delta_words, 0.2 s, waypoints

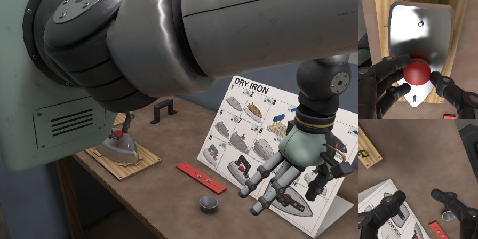R 221 373 448, 0 100 0, -97 0 -26, 36, tips 0 -28 145, 23 102 130, 0 26 146, -23 102 129. L -207 460 883, -1 100 -2, 76 2 65, 36, tips 0 25 145, 23 -19 146, 0 -28 147, -23 -17 145. Base. Camera 550, 0 43 90, 100 1 0

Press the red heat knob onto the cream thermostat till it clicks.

R right 0 open 1t500499500i500501500m500500500r500501499 L right 3 close 15t500489497i500502500m500515496r500500500 B500500500
